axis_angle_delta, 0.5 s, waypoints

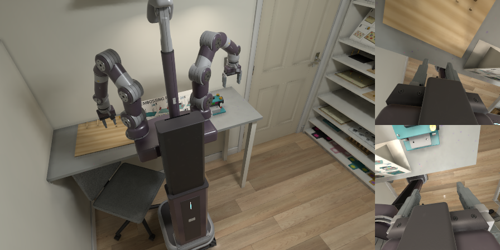R 228 -467 330, 0 -1 -100, 0 -100 1, 94. L 267 335 225, 18 3 -98, 17 -99 0, 45. Base. Camera -912 207 1094, 73 -23 -65, -34 -94 -5

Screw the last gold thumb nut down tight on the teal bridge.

right position: 0.0 -0.3 -0.1; rotation: 1.00 -0.02 0.00 0.2
left position: 0.0 -0.3 0.1; rotation: 0.99 -0.10 0.04 0.2
base: 0.1 1.2 0.0
